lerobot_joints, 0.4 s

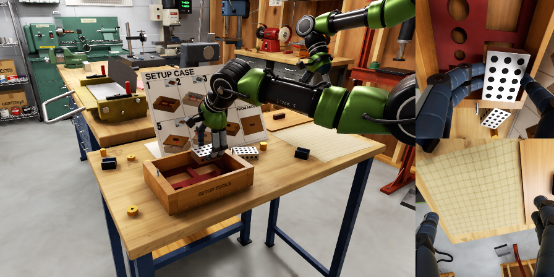R joints -21 57 22 15 -115 23, 629 21 161, 0 0 -100, 100 0 0, 126, tips 0 -75 146, 12 74 147, -12 74 147. L joints 34 4 93 20 -58 151, 502 468 77, 5 1 -100, 98 17 5, 45, tips 0 56 144, 12 -6 144, -12 -6 144. Torso joints 786. Base. Camera -117 721 427, 85 -33 -41, -36 -93 0
{"right_j1.pos": -21.3, "right_j2.pos": 56.7, "right_j3.pos": 21.6, "right_j4.pos": 14.9, "right_j5.pos": -115.5, "right_j6.pos": 23.2, "right_grip.pos": 100, "right_thumb_x.pos": 0.0, "right_thumb_y.pos": -74.8, "right_thumb_z.pos": 145.6, "right_index_x.pos": 11.5, "right_index_y.pos": 73.6, "right_index_z.pos": 146.7, "right_middle_x.pos": -11.5, "right_middle_y.pos": 73.6, "right_middle_z.pos": 146.7, "left_j1.pos": 34.4, "left_j2.pos": 4.1, "left_j3.pos": 92.6, "left_j4.pos": 19.6, "left_j5.pos": -57.7, "left_j6.pos": 150.8, "left_grip.pos": 35, "left_thumb_x.pos": 0.0, "left_thumb_y.pos": 55.6, "left_thumb_z.pos": 144.3, "left_index_x.pos": 11.5, "left_index_y.pos": -6.0, "left_index_z.pos": 144.0, "left_middle_x.pos": -11.5, "left_middle_y.pos": -6.3, "left_middle_z.pos": 144.0, "t1.pos": 785.6, "forward.pos": 0.0, "left.pos": 0.0, "turn_left.pos": 0.0}

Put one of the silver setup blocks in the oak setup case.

{"right_j1.pos": -21.3, "right_j2.pos": 56.5, "right_j3.pos": 21.8, "right_j4.pos": 14.9, "right_j5.pos": -115.6, "right_j6.pos": 23.2, "right_grip.pos": 100, "right_thumb_x.pos": 0.0, "right_thumb_y.pos": -74.8, "right_thumb_z.pos": 145.6, "right_index_x.pos": 11.5, "right_index_y.pos": 73.6, "right_index_z.pos": 146.8, "right_middle_x.pos": -11.5, "right_middle_y.pos": 73.6, "right_middle_z.pos": 146.8, "left_j1.pos": 34.2, "left_j2.pos": 3.7, "left_j3.pos": 91.4, "left_j4.pos": 20.0, "left_j5.pos": -55.7, "left_j6.pos": 150.1, "left_grip.pos": 24, "left_thumb_x.pos": 0.0, "left_thumb_y.pos": 28.2, "left_thumb_z.pos": 143.3, "left_index_x.pos": 11.5, "left_index_y.pos": 10.3, "left_index_z.pos": 135.2, "left_middle_x.pos": -11.5, "left_middle_y.pos": 10.9, "left_middle_z.pos": 134.9, "t1.pos": 785.8, "forward.pos": 0.0, "left.pos": 0.0, "turn_left.pos": 0.0}
